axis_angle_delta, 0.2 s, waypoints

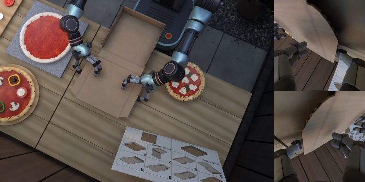R 725 -98 38, 57 59 -57, -35 80 49, 62, tips 0 -40 139, 12 39 140, -12 39 140. L 724 103 41, 59 -58 -56, 33 80 -50, 62, tips 0 40 139, 12 -39 140, -12 -39 140. Base. Camera 853 206 1086, -14 -7 -99, -44 90 0

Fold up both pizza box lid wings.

right position: 0.2 0.2 -0.4; rotation: -0.99 -0.06 0.10 5.5; gripper: 6.2; thumb: 0.0 0.0 0.0; index: 0.0 0.0 0.0; middle: 0.0 0.0 0.0
left position: 0.2 0.1 -0.5; rotation: 0.99 -0.02 -0.17 5.7; thumb: 0.0 -0.1 0.0; index: 0.0 0.1 0.0; middle: 0.0 0.0 0.0
base: 0.0 0.0 0.0
